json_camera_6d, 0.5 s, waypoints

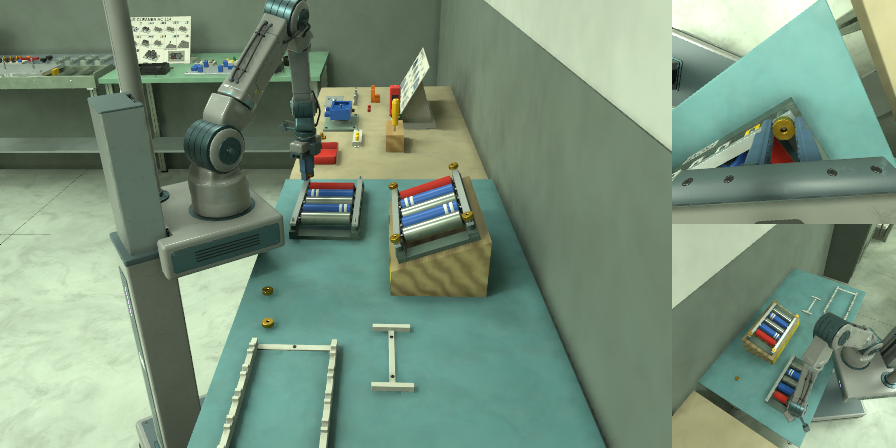R -91 -157 1894, 3 89 46, 53 -40 75, 24. Base. Camera 1637, -3 -89 -46
{"arm": {"position": [-0.091, -0.157, 1.894], "rotation": [-0.850, -0.219, 0.479, 0.526, -0.405, 0.748], "gripper": 0.024}, "base": [0.000, 0.000, 0.000]}

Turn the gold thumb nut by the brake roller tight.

{"arm": {"position": [-0.092, -0.158, 1.894], "rotation": [0.185, -0.453, 0.872, 0.982, 0.058, -0.178], "gripper": 0.000}, "base": [0.000, 0.000, 0.000]}
